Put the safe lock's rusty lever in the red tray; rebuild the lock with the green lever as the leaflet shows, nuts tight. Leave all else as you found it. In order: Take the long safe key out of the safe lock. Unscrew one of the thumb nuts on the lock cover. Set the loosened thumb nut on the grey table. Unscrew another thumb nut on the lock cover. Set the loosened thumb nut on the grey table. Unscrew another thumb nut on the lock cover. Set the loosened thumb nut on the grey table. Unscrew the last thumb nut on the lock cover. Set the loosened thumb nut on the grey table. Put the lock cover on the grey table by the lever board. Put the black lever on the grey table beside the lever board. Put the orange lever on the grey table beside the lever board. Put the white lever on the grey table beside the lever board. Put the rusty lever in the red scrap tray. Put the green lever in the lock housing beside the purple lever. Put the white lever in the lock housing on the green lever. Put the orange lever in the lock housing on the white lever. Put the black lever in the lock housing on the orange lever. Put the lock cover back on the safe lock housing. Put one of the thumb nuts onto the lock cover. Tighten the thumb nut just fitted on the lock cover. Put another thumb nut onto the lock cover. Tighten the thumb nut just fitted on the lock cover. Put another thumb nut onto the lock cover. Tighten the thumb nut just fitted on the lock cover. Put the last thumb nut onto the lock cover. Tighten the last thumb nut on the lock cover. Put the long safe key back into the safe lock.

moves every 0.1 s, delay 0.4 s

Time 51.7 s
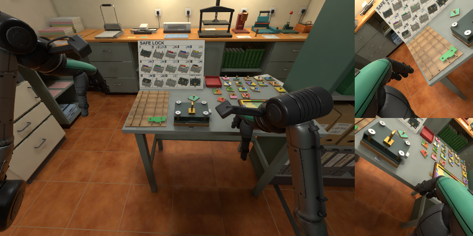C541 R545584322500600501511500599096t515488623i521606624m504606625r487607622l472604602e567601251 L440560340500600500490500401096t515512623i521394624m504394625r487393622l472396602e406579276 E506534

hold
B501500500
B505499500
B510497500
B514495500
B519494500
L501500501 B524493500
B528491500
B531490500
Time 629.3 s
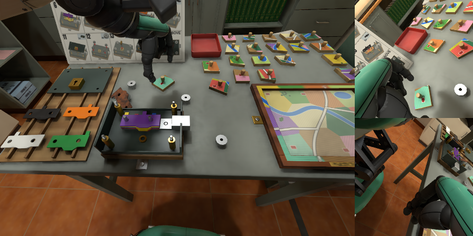C553 R570565259500600499400500508000t515559618i524548625m505540620r490542560l479541554e614573204 L485556329504600506449507414043t515492619i515411625m506457574r490460566l478461560e390525272 E506534

L481510496501512498500t500497497i500504496m500500499r500500499l500500499
L482511496501512498500t500500498i500499498m499500500r501500500l500501500
L481511497502511498500t500501500i500499499
L480510497502511497500t500499500i501503497m500500499r500500499l500500499
L483509496502510497500t500499498i500501497m500500501r499500500l500499500
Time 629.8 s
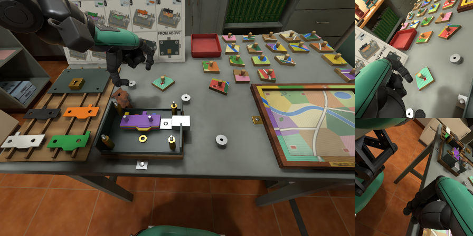C554 R570564259500600499400500508000t515559618i524548625m505540620r490542560l479541554e614572204 L471559326508599508430511430032t516485610i516421612m507457574r489460566l479461560e380528257 E506534

L487510496501509498500t500499500i500501500m501500500
L492509497500506499500t500497499i500503499m500500499r500500499l500500499
L496509499500503500500t500500499i500501500m500499500r500500501l500500501
L498510500t500498499i500502499m500500499r500500499l500500499
L498511500t500496499i500504499m500500497r500500497l501500498
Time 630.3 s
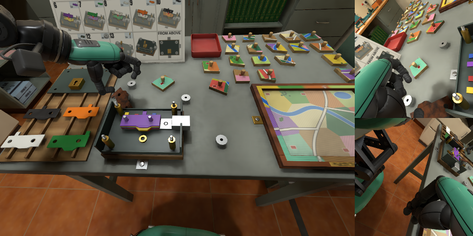C554 R570564259500600499400500508000t515559618i524548625m505540620r490542560l479541554e614572204 L462565324514599509418517445031t516484609i516421610m506457574r490460565l479461559e376530248 E506534

L499510500t501495499i501505498
L500509500m500500497r500500497l501499497
L500506500t500504500i499496499m500500503r500500502l500500502
Lt500505500i499495500m500500504r500500502l500500502
hold
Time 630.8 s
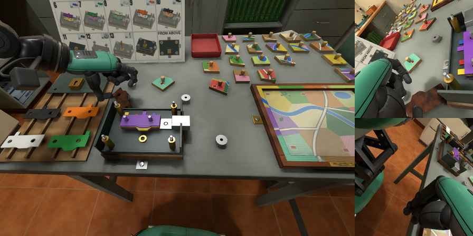C554 R570564259500600499400500508000t515559618i524548625m505540620r490542560l479541554e614572204 L460570323515599509416517449027t515482608i516424609m506456572r490460564l479461558e375530247 E506534

Lr500500502l500500502
Li500499500
hold
hold
hold
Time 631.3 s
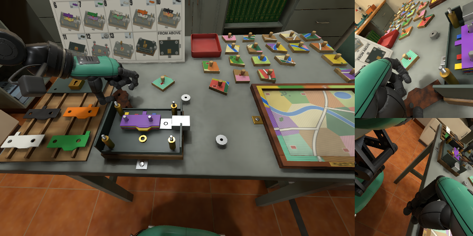C554 R570564259500600499400500508000t515559618i524548625m505540620r490542560l479541554e614572204 L460572323515599509416517449030t516484607i516422608m506456574r490460566l479461560e375531246 E506534

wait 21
L500501499
L500503499
L500505499
L500505499
L500504499
L500504499
L500505499
L500505499
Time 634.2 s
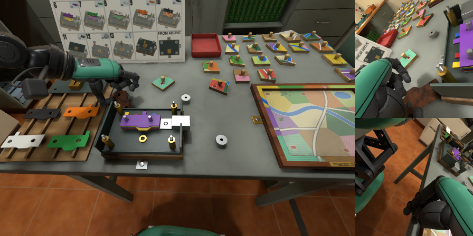C554 R570564259500600499400500508000t515559618i524548625m505540620r490542560l479541554e614572204 L460574323515599509416517449030t516484607i516422608m506456574r490460566l479461560e375531246 E506534

hold
hold
hold
Lt500498500i500502500
Lt501495500i501504500
Li501505500
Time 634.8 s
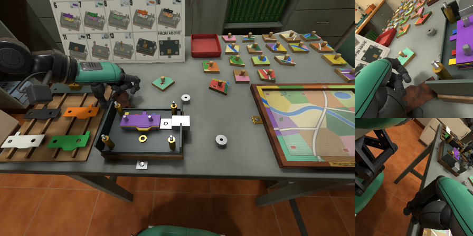C554 R570564259500600499400500508000t515559618i524548625m505540620r490542560l479541554e614572205 L460576323514599509416517449030t516484607i516422608m506456574r490460566l479461560e375531246 E506534

Lt501494499i501505500
Li500505500
Li500505500
Lt500501500i500501500
Lt499501500i500502499m500500499r500500499l500500499
Lt500499499i501503498m500500497r500500497l501500497
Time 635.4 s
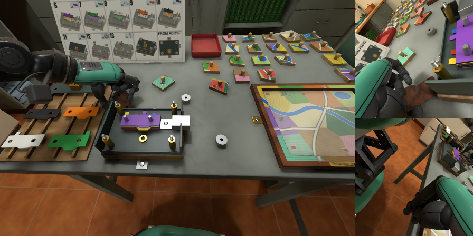C554 R570564259500600499400500508000t515559618i524548625m505540620r490542560l479541554e614572205 L460576323514599509416516449023t516480607i517428608m506456574r490460566l479461560e375531246 E506534

hold
Lt500497499i501504499m500500497r500500497l501500497
Lt500497500m500500497r500500497l500500498
Li500503500m500500497l500500498
Lt500498501i500504500m500500497r500500497l500500498
